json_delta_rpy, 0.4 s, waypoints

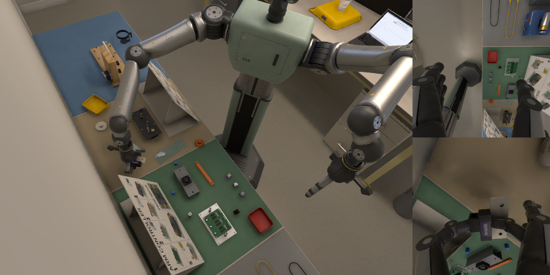R 608 -379 935, 2 10 -99, -97 -22 -4, 30, tips 0 -26 129, 23 81 144, 0 22 130, -23 85 143. L 560 365 1327, 0 0 -100, 77 -63 0, 126, tips 0 76 145, 23 -74 147, 0 -74 147, -23 -74 147. Base. Camera 1077 73 2160, -52 -14 -84, -38 92 8

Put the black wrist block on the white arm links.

{"right": {"position": {"x": -25.3, "y": -62.2, "z": 63.0}, "rotation": {"roll": 19.5, "pitch": 3.0, "yaw": -26.3}, "grip": 0.12, "thumb": {"thumb_x": 0.0, "thumb_y": 14.0, "thumb_z": -6.2}, "index": {"index_x": 0.0, "index_y": -1.4, "index_z": 0.7}, "middle": {"middle_x": 0.0, "middle_y": -21.4, "middle_z": -11.6}, "ring": {"ring_x": 0.0, "ring_y": -0.2, "ring_z": 0.1}}, "left": {"position": {"x": -0.3, "y": -2.5, "z": 0.8}, "rotation": {"roll": 0.2, "pitch": 0.0, "yaw": 0.0}}}
